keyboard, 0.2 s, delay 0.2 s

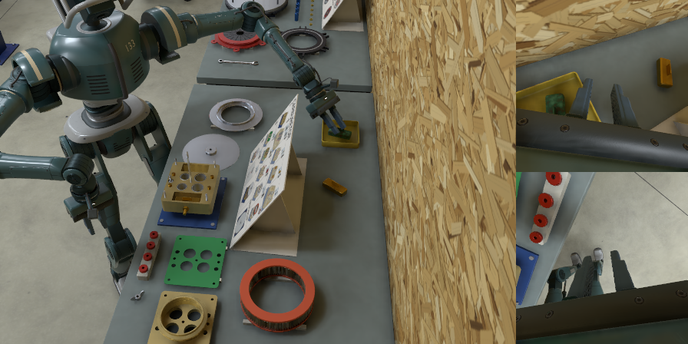R -444 1068 930, 0 100 0, -79 0 -61, 26. L 258 1105 1389, 56 65 -52, -68 0 -73, 28. Base. Camera 2019, -1 68 73, 100 1 0

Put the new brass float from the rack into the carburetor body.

L> a6 f2 s22 e5
